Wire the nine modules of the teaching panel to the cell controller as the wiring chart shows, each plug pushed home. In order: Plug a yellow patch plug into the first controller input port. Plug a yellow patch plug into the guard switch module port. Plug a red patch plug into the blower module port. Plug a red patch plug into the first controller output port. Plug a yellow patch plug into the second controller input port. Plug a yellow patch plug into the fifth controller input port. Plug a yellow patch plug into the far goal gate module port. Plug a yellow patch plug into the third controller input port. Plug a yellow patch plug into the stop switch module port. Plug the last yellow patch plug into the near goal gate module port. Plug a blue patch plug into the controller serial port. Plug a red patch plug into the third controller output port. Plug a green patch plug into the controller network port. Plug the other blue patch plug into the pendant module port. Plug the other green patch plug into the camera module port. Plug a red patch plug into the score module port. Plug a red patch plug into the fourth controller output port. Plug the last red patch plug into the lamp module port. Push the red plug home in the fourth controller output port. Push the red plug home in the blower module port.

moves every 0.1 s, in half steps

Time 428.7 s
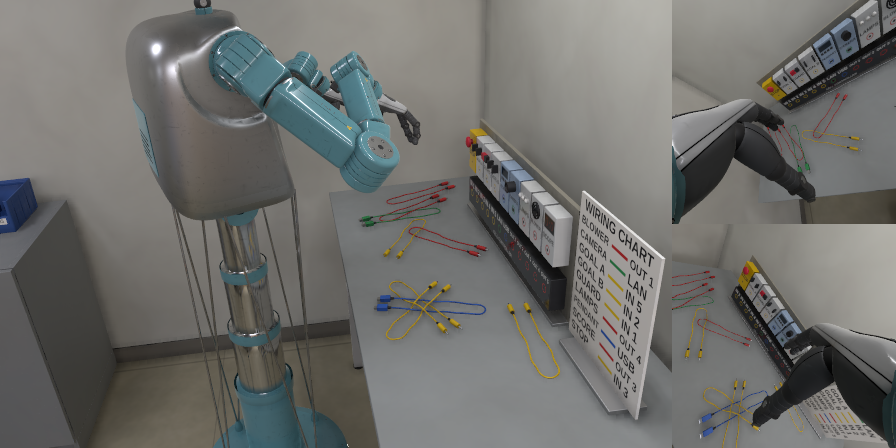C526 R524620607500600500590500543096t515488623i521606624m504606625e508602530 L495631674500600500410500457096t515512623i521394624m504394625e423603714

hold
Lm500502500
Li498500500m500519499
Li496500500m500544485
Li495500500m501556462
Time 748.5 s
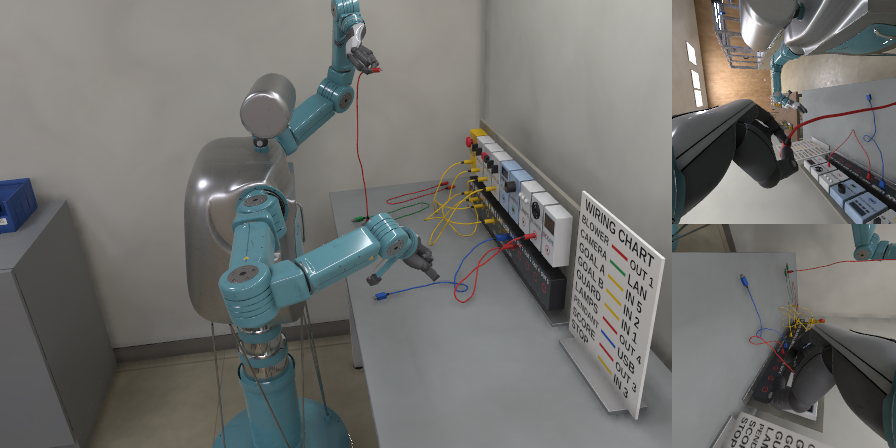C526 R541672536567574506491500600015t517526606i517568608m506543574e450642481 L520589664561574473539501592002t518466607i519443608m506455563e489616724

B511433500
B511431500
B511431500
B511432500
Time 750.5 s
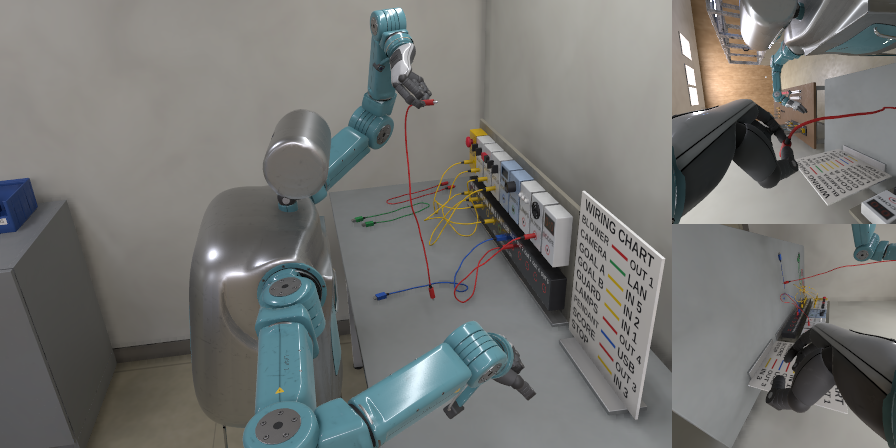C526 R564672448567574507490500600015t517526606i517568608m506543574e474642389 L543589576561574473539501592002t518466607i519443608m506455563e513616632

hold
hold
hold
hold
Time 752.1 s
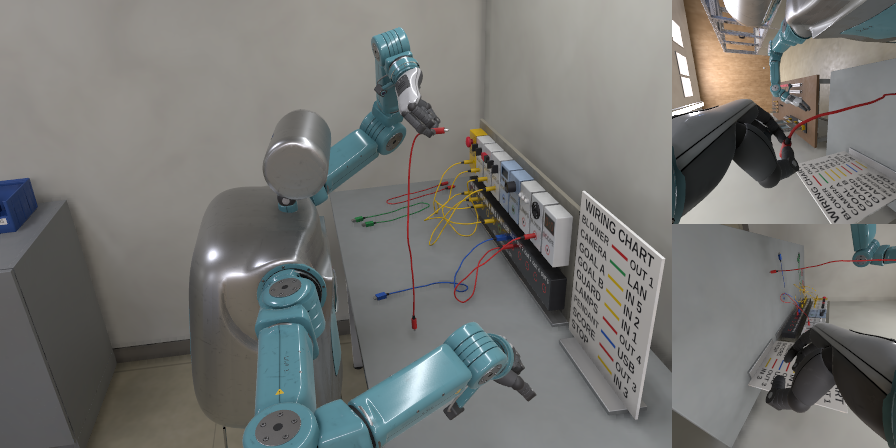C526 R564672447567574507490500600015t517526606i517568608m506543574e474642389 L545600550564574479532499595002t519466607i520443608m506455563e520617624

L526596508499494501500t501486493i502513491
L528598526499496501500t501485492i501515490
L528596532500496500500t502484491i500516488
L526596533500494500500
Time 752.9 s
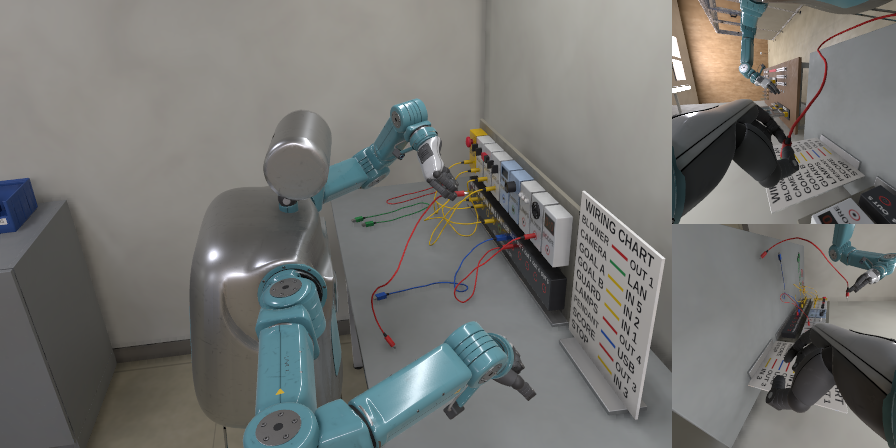C526 R564671448567574507490500600015t517526606i517568608m506543574e474642389 L558641564566574485522500598002t519466607i519443608m506455563e509648641

L534590546500488500500t500491495i502509494m500500499
L535590547501486501500t500492496i502508495
L536588546501486501500
L536588546500488500500
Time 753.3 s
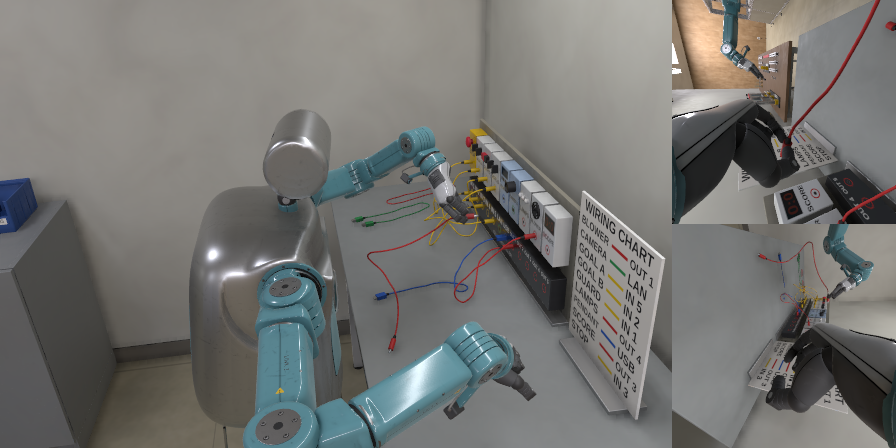C526 R564672448567574507490500600015t517526606i517568608m506543574e474642389 L565661574566575491513500599002t519466607i520443608m506455562e499657647

L535588547500488500500
L535588547500488500500
L536588546501486499500
L536588546501486499500
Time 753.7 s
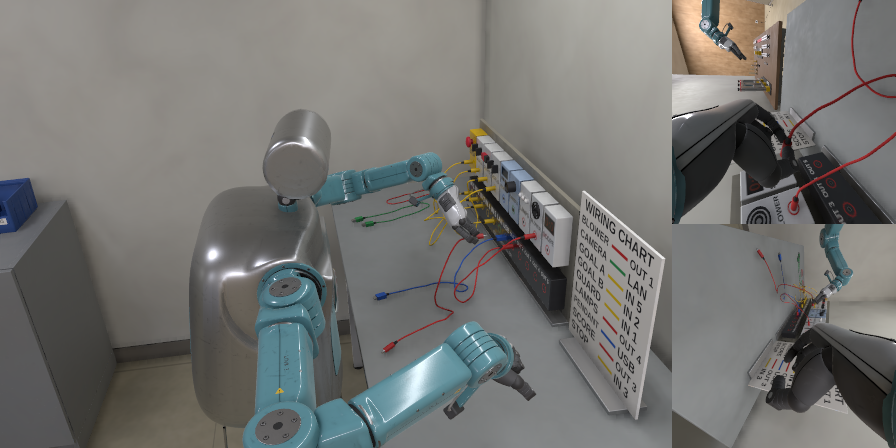C526 R564672448567574507490500600015t517526606i517568608m506543574e474642389 L573680585567574498503500600002t519466607i520443608m506455562e491664649

L535588547500488500500m500500501
L535588547500488500500t500490494i501510494e483520500
L541586544500488500500t500491495i500508495e494520494
L546582541501488499500t500490494i501510494
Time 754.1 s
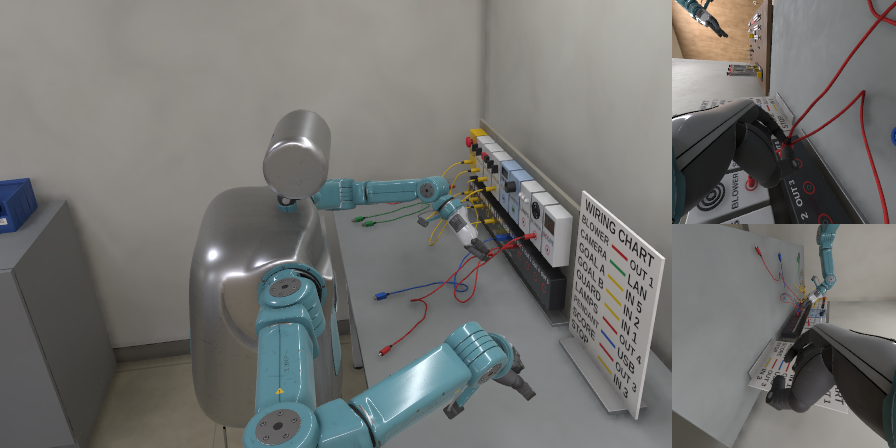C526 R564672448567574507490500600015t517526606i517568608m506543574e474642389 L582699595567574503495500600002t518466607i518443608m506455563e488669649

L559574534501490499500t501488493i502511493
L567560525500494500500t501485492i503513493
L563542515t501484491i503514492
L550524506t501482489i503515490
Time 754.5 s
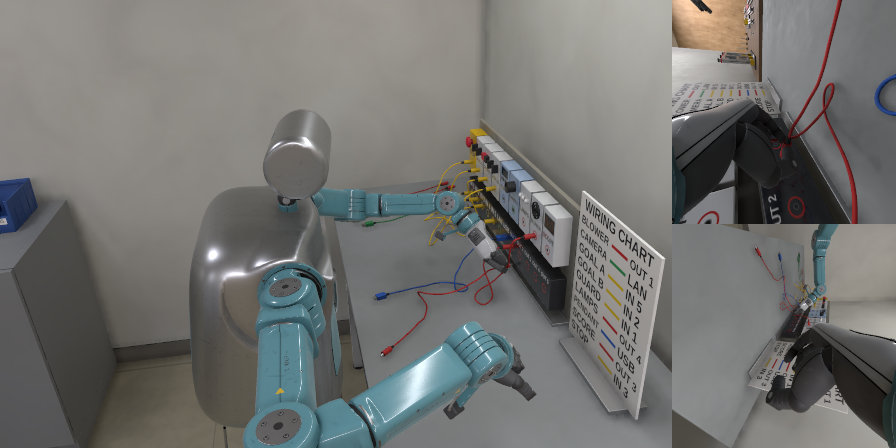C526 R564672448567574506491500600015t517526606i517568608m506543574e474642389 L595710600566575505491501600002t518466607i518443608m506455563e494675642

L528510502
L511502500t501483490i503514491
L503500500t500488493i501511494m500500499
Lt500491495i501508496
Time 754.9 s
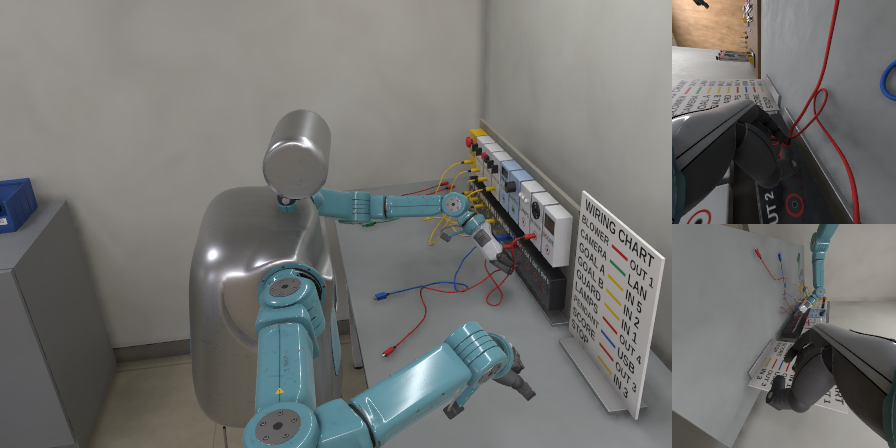C526 R564672448567574507490500600015t517526606i517568608m506543574e474642389 L597711600567574506491500600002t518466607i518443608m506455562e497676639

hold
L500500500
hold
hold
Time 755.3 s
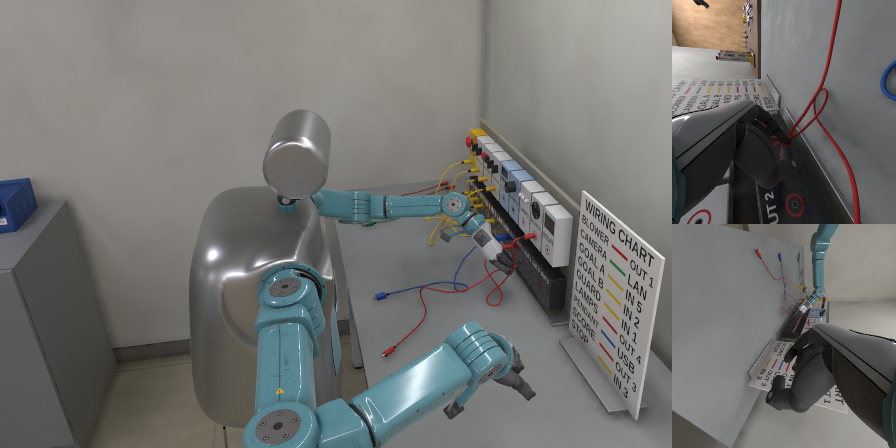C526 R564672448567574507490500600015t517526606i517568608m506543574e474642389 L597711600567574506491500600002t518466607i519443608m506455562e497676639

hold
L510500501500502511500
L518498501499504521500
L520496500499504516500
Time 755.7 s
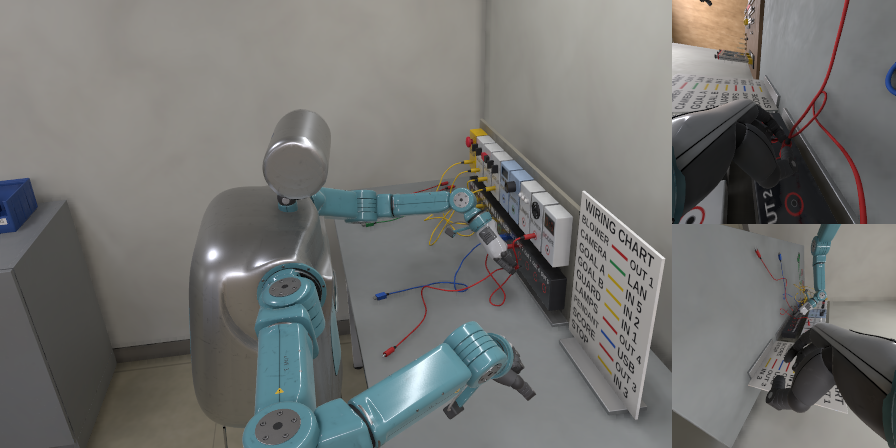C526 R564672448567574506491500600015t517526606i517568608m506543574e474642389 L600711600560580504493500600002t517466607i519443608m506455562e502675637

L517500500
L514500500
L513500501
L510500501
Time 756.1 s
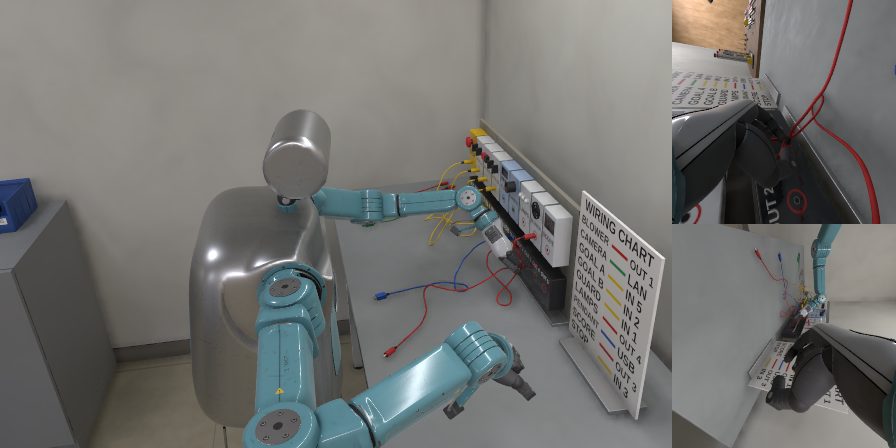C526 R564672448567574507490500600015t517526606i517568608m506543574e474642389 L602711600559581504494500600002t517466607i519443608m506455562e506674634

L510500501
L507500501
L507500501t501491495i501509495m500500501
L507500501t501489495i501510494
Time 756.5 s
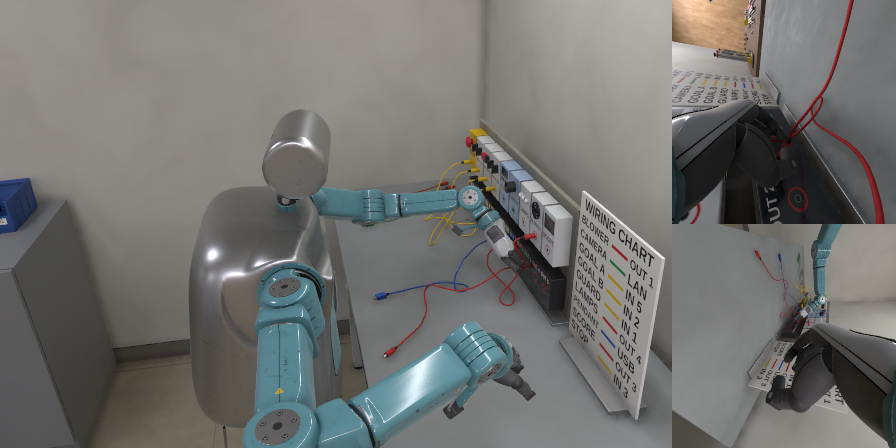C526 R563672448567574507490500600015t517526606i517568608m506543574e474642389 L603711600559581504494500600002t518466607i519443608m506455562e507674633

Lt501487494i502512493
L504500501500500500500t501485492i503513492
Lt501484491i503515491
Lt502482490i504516490
hold
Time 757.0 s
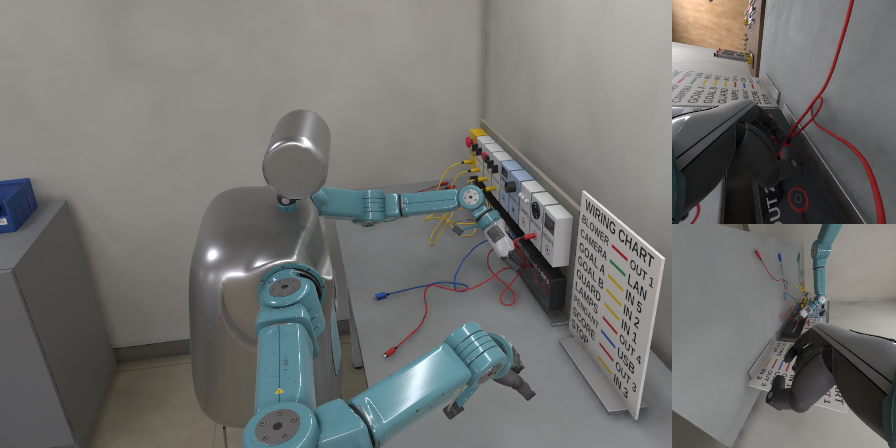C526 R563672448567574507490500600015t517526606i517568608m506543574e474642389 L604711600559581504494500600002t518466607i518443608m506455563e507674633

L506500500
L510500501
L513500501
L516500504
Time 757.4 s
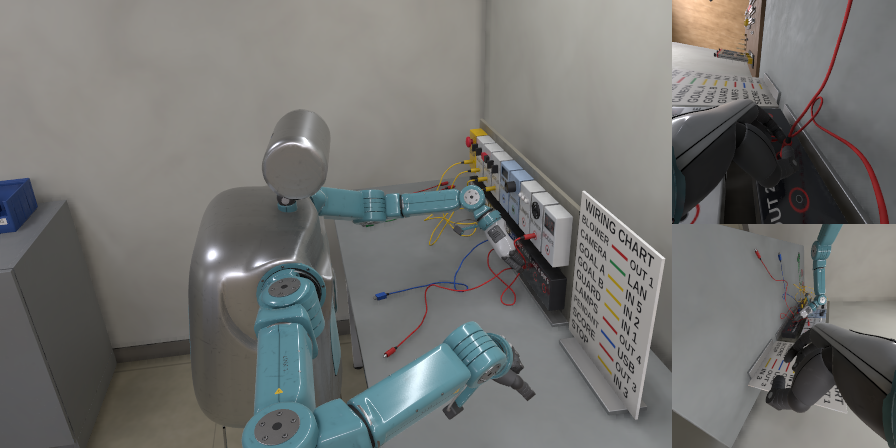C526 R563672448567574507490500600015t517526606i517568608m506543574e474642389 L604711600559581504494500600002t519466607i518443608m506455563e508674632

L518500504
L518500504
L518498504
L518498504
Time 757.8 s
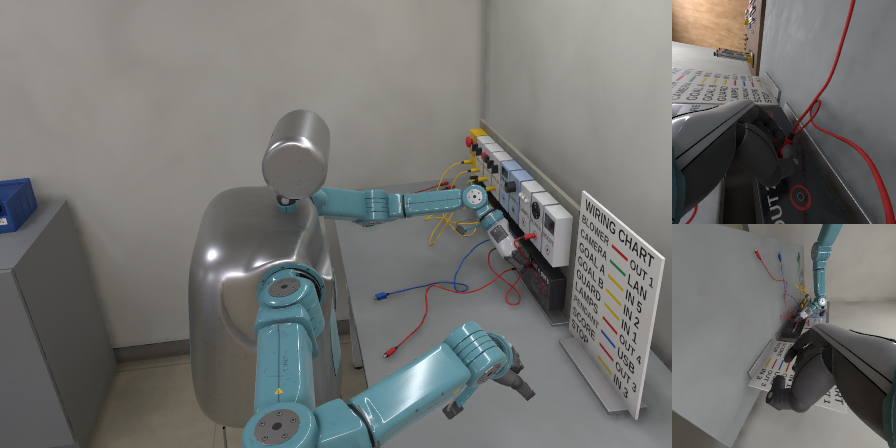C526 R563672448567574507490500600015t517526606i517568608m506543574e474642389 L606711600559581504494500600002t521466607i518443608m506455563e510673631

L518500504
L517500502
hold
L511500503
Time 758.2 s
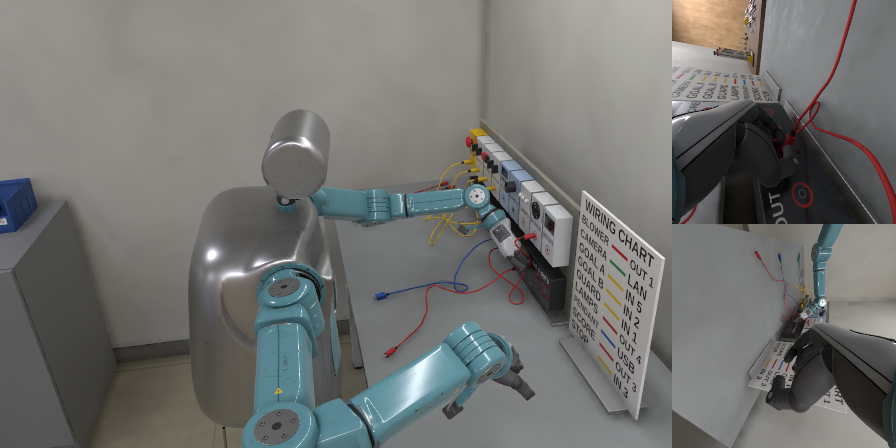C526 R563672448567574507490500600015t517526606i517568608m506543574e474642389 L607711600559581504494500600002t521466607i518443608m506455563e511673630

hold
hold
hold
hold
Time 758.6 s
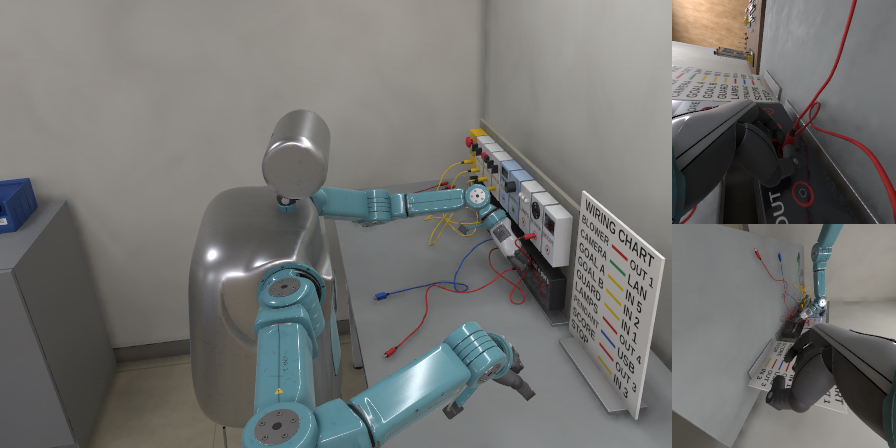C526 R563672448567574507490500600015t517526606i517568608m506543574e474642389 L607711600559581504494500600002t521466607i518443608m506455563e511673630

hold
hold
L506500503
L504500501
L501500501t498487493i502511493m500501502
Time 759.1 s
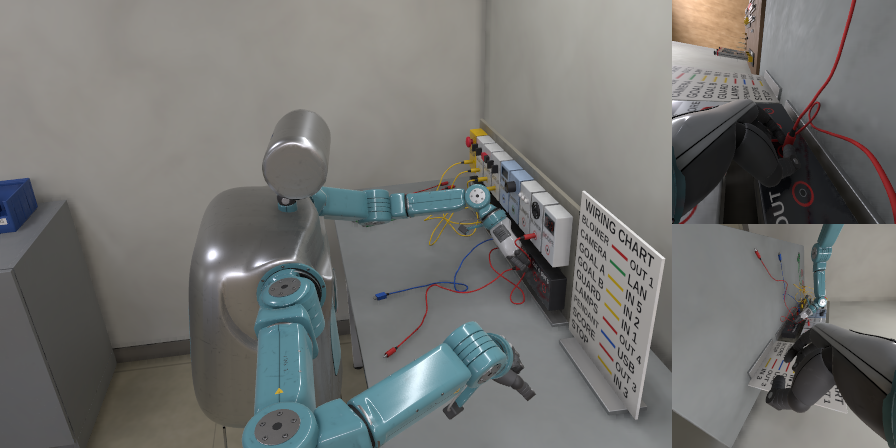C526 R563672448567574507490500600015t517526606i517568608m506543574e474642389 L607711600559581504494500600002t521466607i518443608m506455563e511673630

Lt497496497i501501497m500501506
Lt496503499i499494499m500501510
Lt496505500i499493500
L501500499t497506501i499493501m500500506
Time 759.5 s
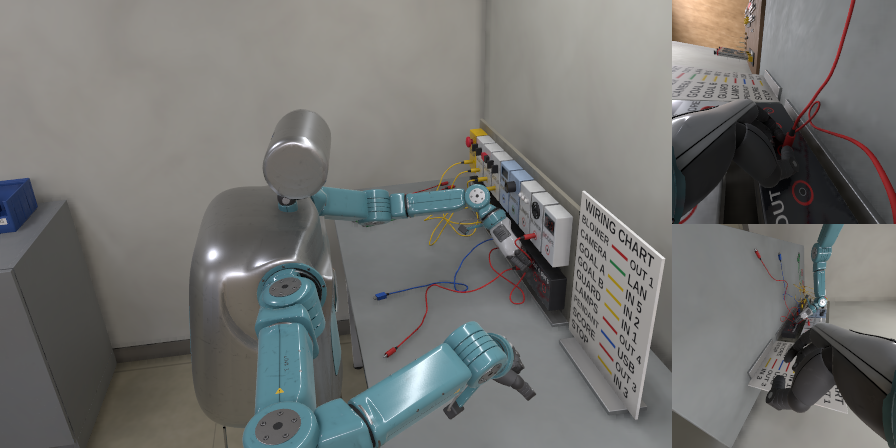C526 R564672448567574507490500600015t517526606i517568608m506543574e474642389 L608711600559581504494500600005t518467606i518439607m506457571e511673630

Lt499503500i499497500m500499504
Li500499500m500500504
Lt501499500i500501500
Lm500500502
hold
L497502500
